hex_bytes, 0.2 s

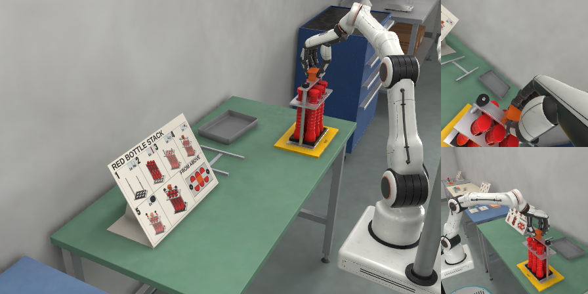R 378 736 1919, -4 100 9, -88 -7 47, 21, tips 22 42 177, 30 85 180, 6 84 179, -18 74 172, -39 77 155. Base. Camera 1052, 0 49 87, 100 0 0

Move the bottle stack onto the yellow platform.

800800800800800800D937F370B8408028B18337FF8588248008008007FF80D800800800800
